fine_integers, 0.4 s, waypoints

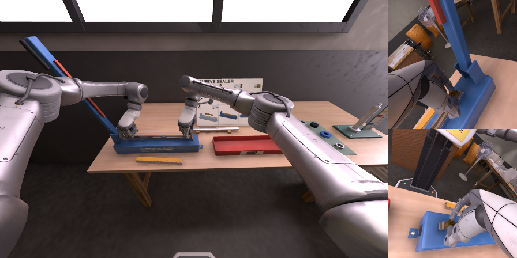R 635 28 92, 0 0 -100, -90 43 0, 4, tips 17 36 121, 22 64 124, 7 49 68, -11 46 61. L 625 323 89, -1 0 -100, 91 -41 -1, 4, tips 17 -36 122, 19 -64 123, 7 -49 68, -11 -47 60. Base. Head 0 40. Camera 143 2 551, 76 0 -65, 0 -100 0
63518,2788,9205,-16715,26531,31,383,1740,3637,12149,2198,6425,12385,705,4856,6774,-1067,4599,6062,62505,32269,8949,-26389,-17023,140,428,1734,-3613,12173,1905,-6449,12350,667,-4872,6753,-1108,-4671,6023,0,0,0,-7,6981

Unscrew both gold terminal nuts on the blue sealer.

63577,2507,9106,-16379,26758,24,0,1740,3537,12148,2201,6325,12386,707,4826,6787,-1064,4528,6097,62467,32177,9019,-26829,-16433,33,0,1734,-3513,12173,1899,-6352,12351,669,-4834,6778,-1106,-4650,6020,-8,-4,-3,-16,6978
